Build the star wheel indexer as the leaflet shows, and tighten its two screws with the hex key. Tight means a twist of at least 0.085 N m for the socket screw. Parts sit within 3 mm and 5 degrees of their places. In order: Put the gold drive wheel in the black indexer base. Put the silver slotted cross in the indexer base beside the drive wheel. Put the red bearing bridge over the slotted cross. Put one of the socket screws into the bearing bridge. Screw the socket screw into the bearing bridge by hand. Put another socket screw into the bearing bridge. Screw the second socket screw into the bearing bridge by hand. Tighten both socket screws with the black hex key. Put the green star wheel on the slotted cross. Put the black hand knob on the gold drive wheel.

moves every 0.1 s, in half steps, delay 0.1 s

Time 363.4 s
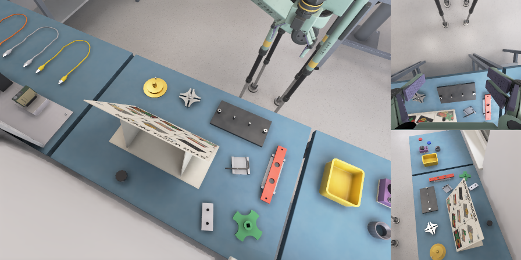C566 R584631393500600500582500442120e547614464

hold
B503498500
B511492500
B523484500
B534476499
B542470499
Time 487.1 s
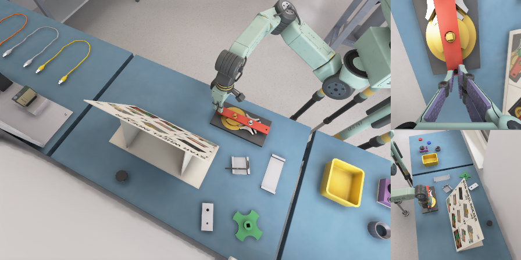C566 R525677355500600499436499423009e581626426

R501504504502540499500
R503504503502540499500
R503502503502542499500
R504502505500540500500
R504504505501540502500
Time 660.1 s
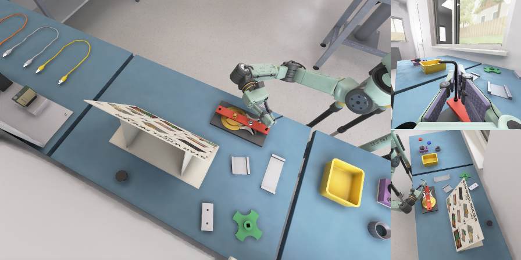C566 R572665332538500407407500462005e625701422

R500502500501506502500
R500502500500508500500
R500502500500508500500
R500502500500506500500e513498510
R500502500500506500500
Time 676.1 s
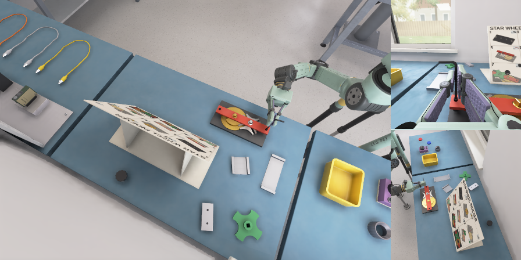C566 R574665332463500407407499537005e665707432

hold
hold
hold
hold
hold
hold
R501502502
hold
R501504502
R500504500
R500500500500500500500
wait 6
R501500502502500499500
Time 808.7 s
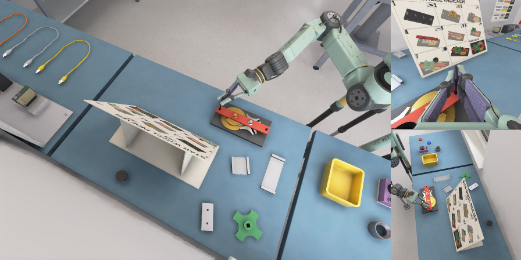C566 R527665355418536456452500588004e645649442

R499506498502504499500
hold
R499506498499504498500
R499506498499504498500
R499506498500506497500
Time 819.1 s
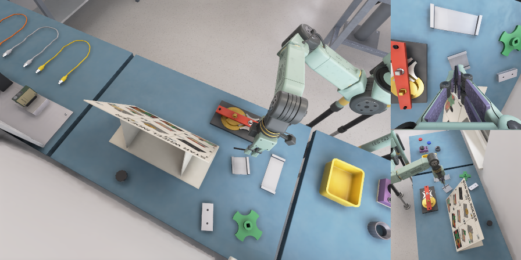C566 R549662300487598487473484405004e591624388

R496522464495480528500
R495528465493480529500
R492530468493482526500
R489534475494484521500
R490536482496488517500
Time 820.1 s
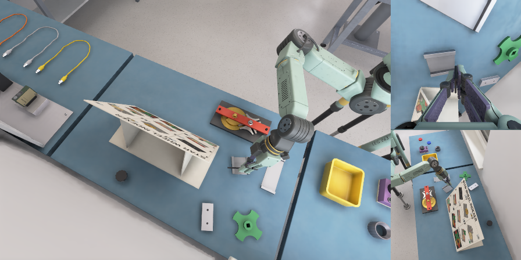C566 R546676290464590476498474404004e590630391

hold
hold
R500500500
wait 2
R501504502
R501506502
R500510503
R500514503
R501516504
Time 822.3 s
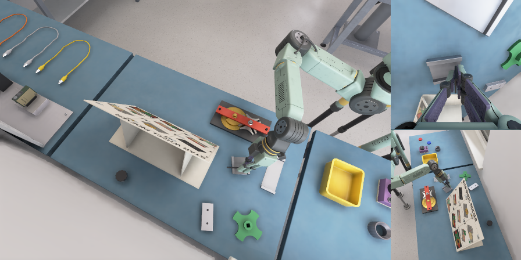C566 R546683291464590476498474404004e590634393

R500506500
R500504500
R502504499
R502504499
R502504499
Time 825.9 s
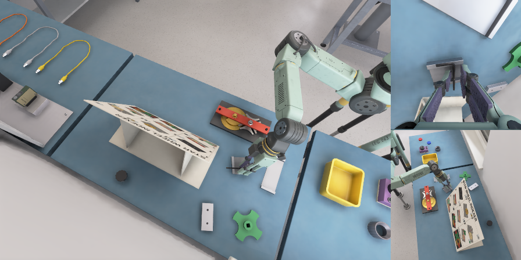C566 R547683292464590476498474404029e591633394

R510466497505498493500
R505466478508496491500
R502466462511494485500
R496468446513492484500
R493474438513492484500
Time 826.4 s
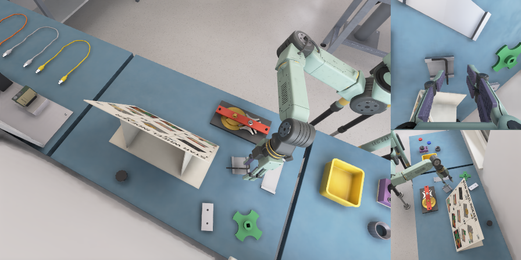C566 R548674285474595482500482402048e588628382

R495480434513492484500
R496486433511494485500
R496492430509494489500
R498494432508496491500
R496494430506496492500
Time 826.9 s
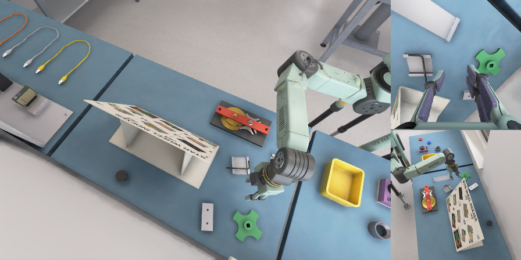C566 R547671267488599491504491400048e584626356

R495494429506496492500
R496498430506496492500
R496498430506496492500
R496500436506496492500
R498502444508496494500
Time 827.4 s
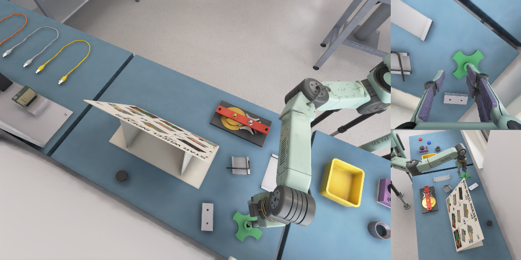C566 R546670248497600497508497400048e588628329

R498506457505496496500
R500512472503498497500
R500520484
R501524489
R499518496
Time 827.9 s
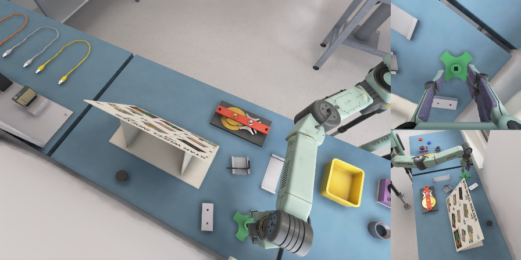C566 R547673241500600500509500400048e592631317

hold
hold
hold
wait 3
R500502500500500500494
R498508501
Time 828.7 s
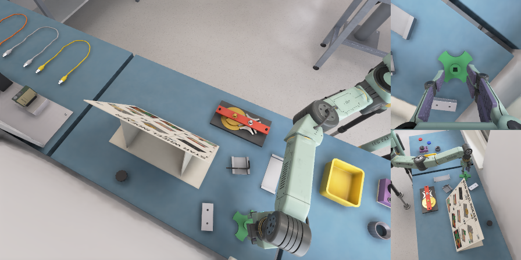C566 R546674241500600500509500400047e591632317

R497512500
R497516500
R497518500
R497520500
R497520500
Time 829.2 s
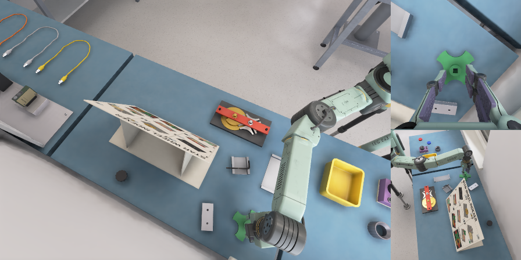C566 R546679241500600500509500400042e590634318

R498518501
R498514501
R498510501
hold
hold
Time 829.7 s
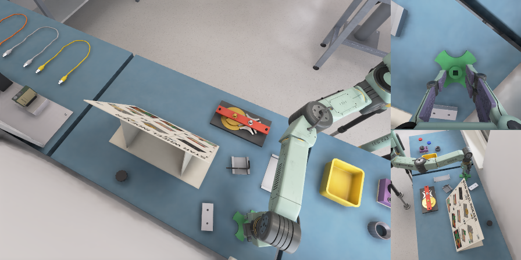C566 R545682241500600500509500400042e589636318

hold
R500500500
R500504500
R500506500
R500506500
R500506500
R500506500
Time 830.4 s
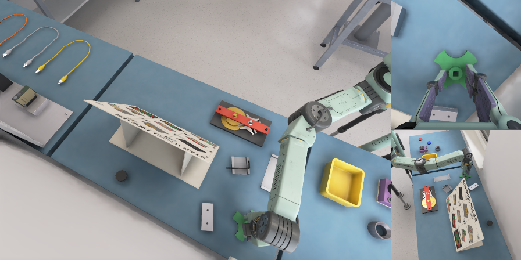C566 R545683241500600500509500400042e589636319

R500506500
R500506500
hold
hold
R502500499
hold
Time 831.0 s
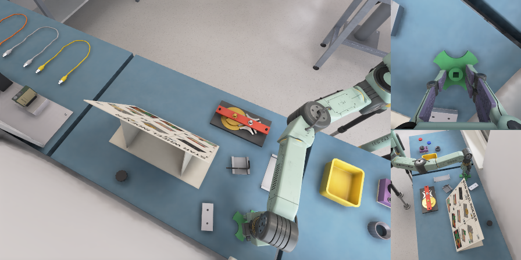C566 R545685241500600500509500400042e589637319

hold
R500500500500500500460
R500500500500500500460
R500500500500500500460
R500500500500500500466
hold
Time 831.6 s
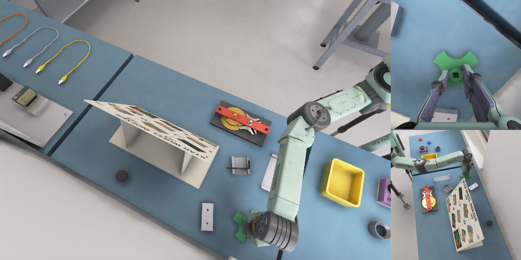C566 R545685241500600500509500400029e589637319

hold
hold
hold
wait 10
R500488500
R500474500
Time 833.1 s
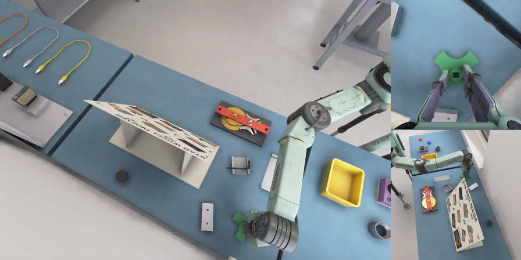C566 R545684241500600500509500400028e589636319

R500462500500504500500
R499456506500508500500
R506456523500516500500
R513456544500524500500
R516464560500528500500
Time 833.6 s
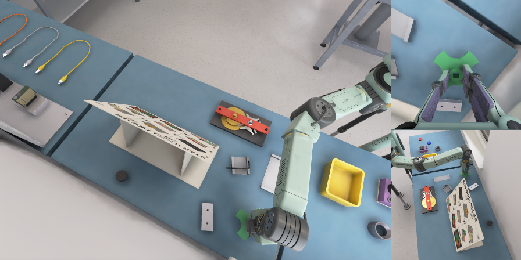C566 R547673246499600500498500400028e589630324

R515474565500528500500
R514482561500530497500
R512488555500532497500
R512490552500534497500
R512490552502534499500
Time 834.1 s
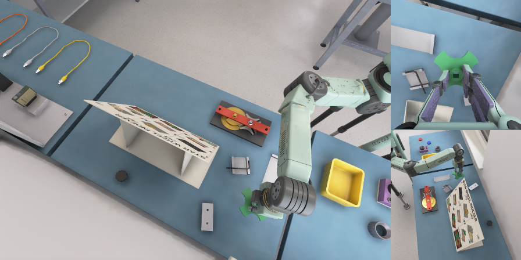C566 R550668261499600499470499405028e585625343

R511490554502534499500
R509490552502534499500
R509492552500534500500
R510496549499534498500
R510498549500534497500
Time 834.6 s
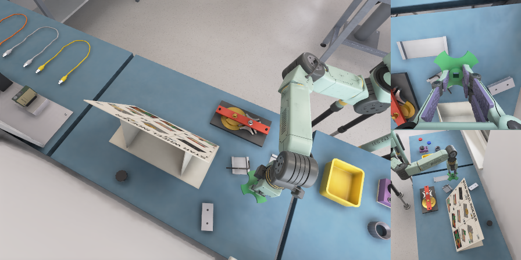C566 R553666275499600500441499419028e586622358

R510496549502534499500
R510494549500534500500
R508496548500532500500
R505498550502532499500
R505500550502534499500
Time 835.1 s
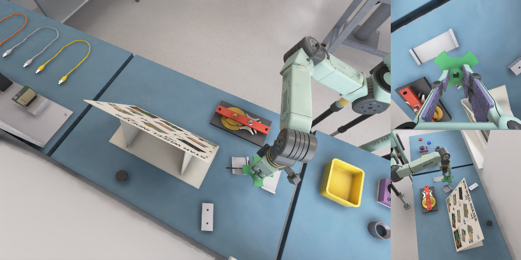C566 R555665288500600500419500441028e589619371

R505500550500534500500e510502546
R504500549500532500500e504516546
R501500548500534497500
R501500548500534497500
R501500548500532500500
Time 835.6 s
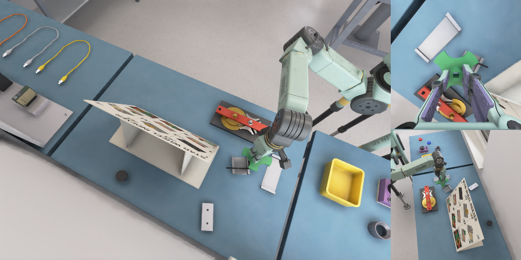C566 R556665302500600500405500469028e591620384

R501500548500534500500
R500500547500534500500
R498502548502532499500
R498500548502532499500
R498500551500534500500e515510537
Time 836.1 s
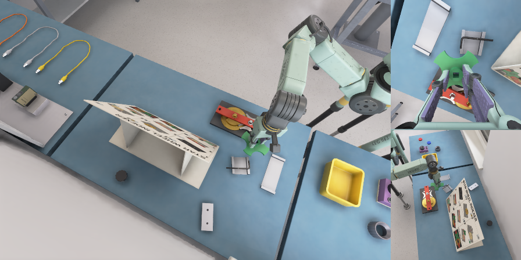C566 R556665316500600500400500504028e597618394

R498500551500534500500e511524541
R499502552500532500500
R502502553502532499500
R502504553502532499500
R501512551500528500500
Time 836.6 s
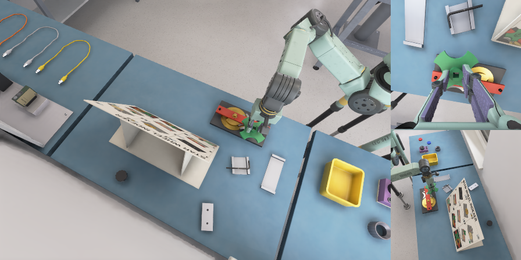C566 R556666329500600500405500531028e603620405

R503520547500524500500
R505518537500516500500
R503514526500512500500
R502508512
hold
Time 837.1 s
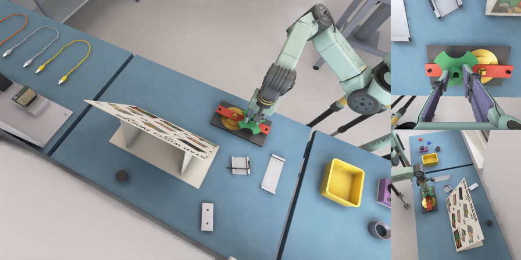C566 R557670338500600500410500544028e608621412

R500500500
hold
hold
R500500500
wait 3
R501500502
R503502503
R503502503
R503502503
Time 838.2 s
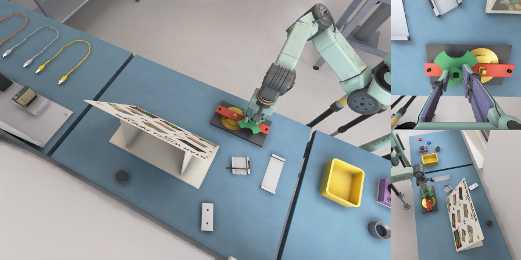C566 R557670338500600500410500544028e608622412

R503502503
hold
R501500502
R501500502
hold
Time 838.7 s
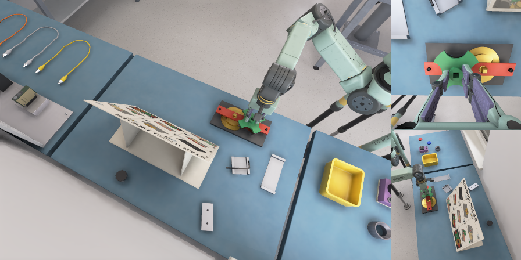C566 R558671339500600500410500544028e608622413

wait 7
R499502498
hold
hold
R500502500
hold
R500502500
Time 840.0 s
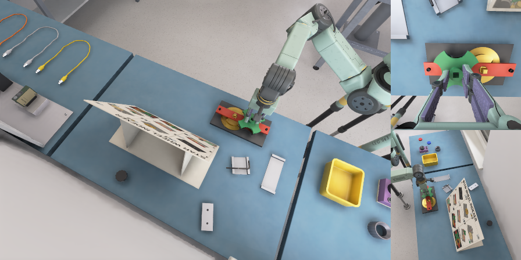C566 R557671339500600500410500544028e608622413

R500502500
hold
R500504500
hold
R500502500
R500502500
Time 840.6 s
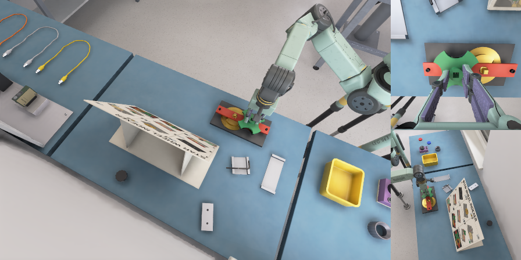C566 R557672339500600500410500544028e608622413

hold
R500502500
R500504500
R500504500
R500504500
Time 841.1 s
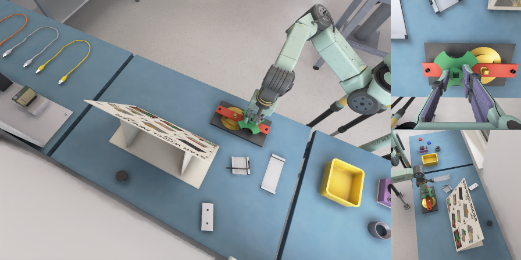C566 R557673339500600500410500544028e608623413

hold
R500502500
R500502500
R500502500
R499504498
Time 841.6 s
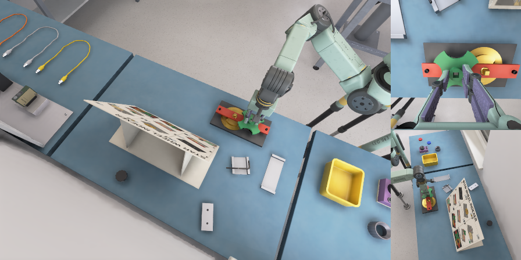C566 R557674339500600500410500544028e608623413

hold
R502504499
R502504499
R500500500
hold
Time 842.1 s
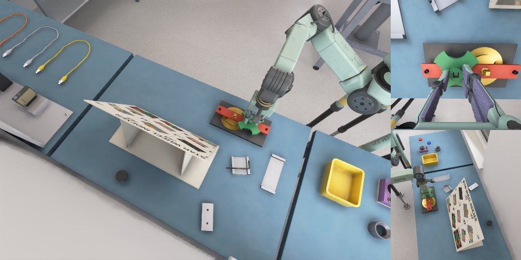C566 R557674339500600500410500544028e608623413

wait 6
R500500497
hold
hold
R500500500
R500502500
R500506500
R500508500
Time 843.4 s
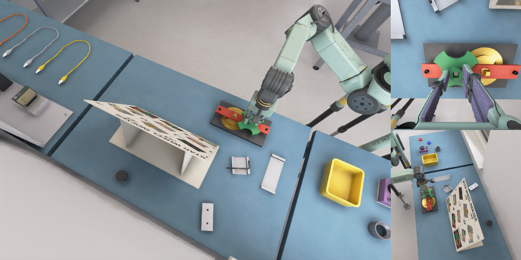C566 R557674338500600500410500544028e608623413

hold
R500510500
hold
R500508500
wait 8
R500508500500500500528
R502504499
hold
R500500500
hold
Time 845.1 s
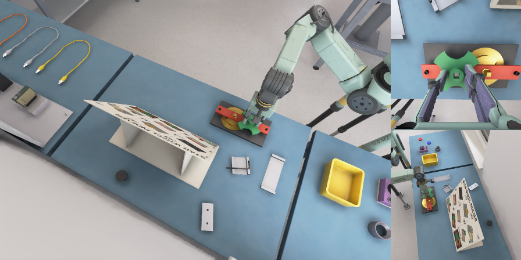C566 R558675338500600500410500544052e608623413

hold
hold
R500498500
R500490500e499488498
R500474500e499472498
R500460500e499460498
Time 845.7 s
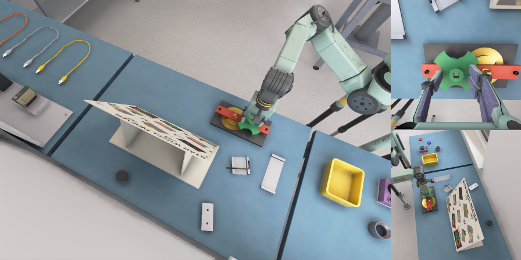C566 R558673338500600500410500544056e608620413

R500456500e499458498
R500462500e499460498
R500476500
hold
R500500500
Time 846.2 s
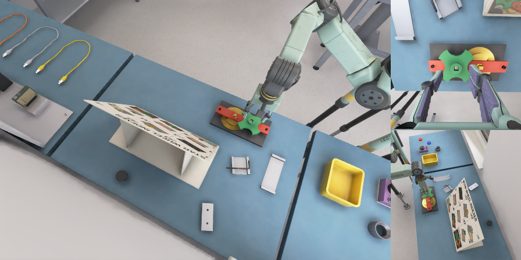C566 R558664338500600500410500544056e608613413

hold
hold
R502488496501496502500
R505476493501492504500
R510460487501486510500
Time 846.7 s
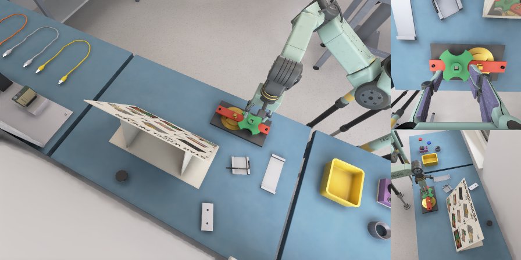C566 R558661338498600500409498542056e608612413

R514450486500482513500
R517440483502478514500
R517434480500474516500
R516434479501474517500e506484498
R516432479501474517500e492502496
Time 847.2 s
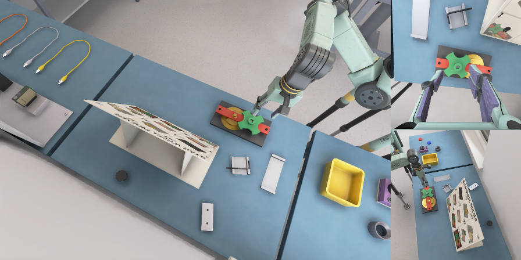C566 R562645333484599499404484522056e611606412

R515436480501474517500
R515440480501474517500
R516440482500474516500
R516440479500474516500
R516442479501474517500
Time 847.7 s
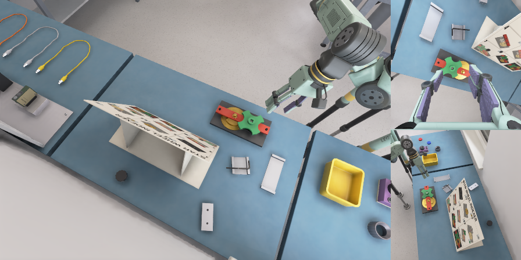C566 R566628327469595494405469498056e612603411

R518446477501474517500
R517446480501474517500
R516448482501474517500
R514454483502478514500e498496494
R513460484500480513500
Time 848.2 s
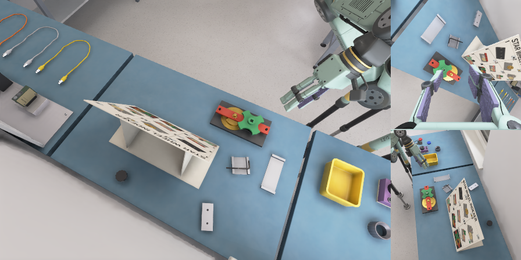C566 R571614322457589486414455476056e613600410

R511470488501484510500
R506478492501488507500
hold
R500498500
R500500500
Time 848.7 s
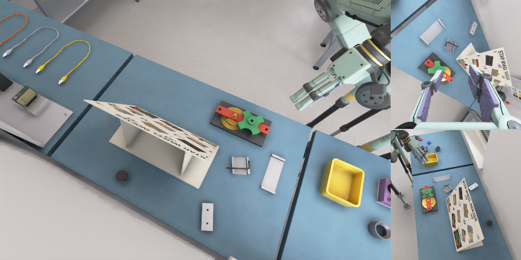C566 R573609320454587482419450468056e612600409

hold
hold
B503497502
B507492505
B513486508
B519481511
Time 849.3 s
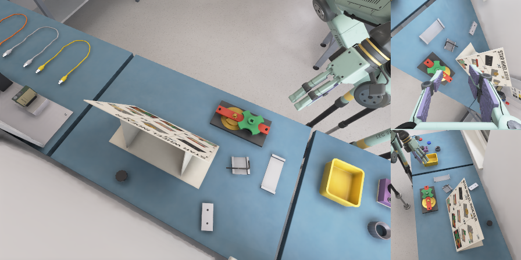C566 R570609321454587482420450467056e609600411

B524477515
B528472518
B531468520
B535464522
B539462524
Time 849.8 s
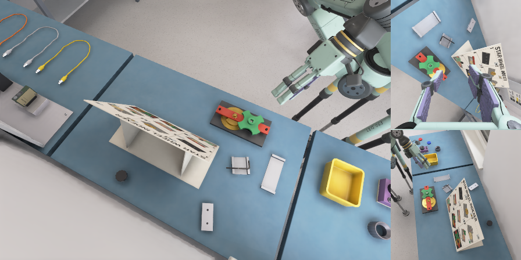C566 R558609326455587479422450462056e590600418

B541460526
B542459527
B542458527
B542458526
B540460525
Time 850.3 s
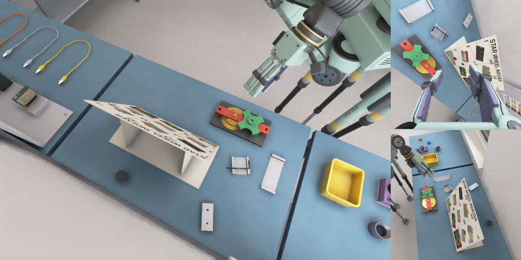C566 R539609332458587474426450454056e562600427

B539461525
B536464523
B534467521
B530470519
B526474517
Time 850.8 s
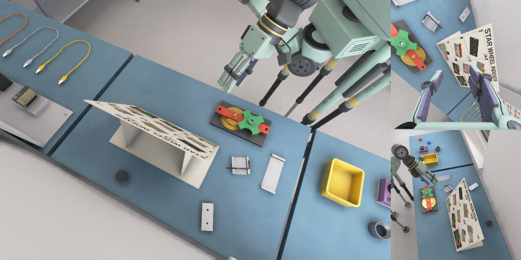C566 R521609335460587471431451448056e538600432

B520479513
B515485509
B510490507
B505495503
B502497502
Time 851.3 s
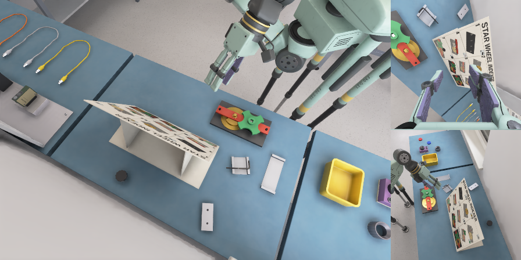C566 R515609336461587470432451446056e528600433

B504495503
B509490506
B515485509
B519481513
B523477516
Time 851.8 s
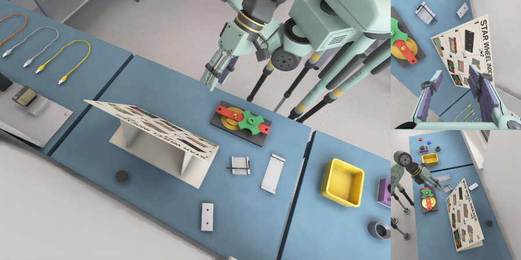C566 R511609337462587469433450444056e520600434

B526473518
B529470520
B532467522
R500500500 B536464524
B538462525
